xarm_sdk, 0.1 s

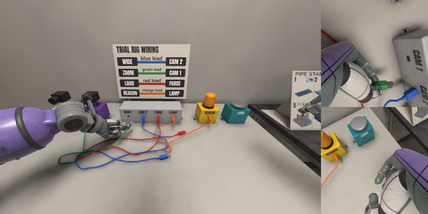R 420 -344 243, 5 66 -75, 61 -61 -50, 10, tips 17 29 106, 18 65 108, 6 43 74, -10 40 66. L 576 161 55, 48 -80 -36, -20 -50 84, 0, tips 15 -36 124, 16 -58 125, 7 -45 63, -10 -43 55. Base. Camera 202 1 393, 85 1 -52, 1 -100 0
right.set_servo_cartesian([419.9, -343.7, 243.0, -146.0, -25.7, 28.6])
right.set_gripper_position(92)
right.move_thumb(17.2, 28.8, 106.5)
right.move_index(17.6, 65.5, 107.7)
right.move_middle(5.9, 43.0, 74.1)
right.move_ring(-10.3, 40.0, 65.6)
left.set_servo_cartesian([576.3, 160.6, 55.3, 113.3, -23.6, 21.1])
left.set_gripper_position(2)
left.move_thumb(14.6, -36.1, 123.8)
left.move_index(15.8, -58.0, 125.1)
left.move_middle(6.6, -44.7, 62.9)
left.move_ring(-10.1, -43.0, 55.4)
base.move(0.0, 0.0, 0.0)

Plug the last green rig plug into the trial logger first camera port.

right.set_servo_cartesian([420.2, -343.9, 243.3, -146.1, -25.7, 28.6])
right.set_gripper_position(90)
right.move_thumb(17.2, 29.0, 106.0)
right.move_index(18.0, 65.7, 107.2)
right.move_middle(5.8, 43.3, 73.7)
right.move_ring(-10.3, 40.0, 65.7)
left.set_servo_cartesian([587.0, 169.1, 52.6, 99.7, -16.6, 29.3])
left.set_gripper_position(0)
left.move_thumb(18.6, -57.1, 115.8)
left.move_index(19.8, -37.0, 116.1)
left.move_middle(6.5, -44.7, 63.5)
left.move_ring(-10.1, -43.1, 55.3)
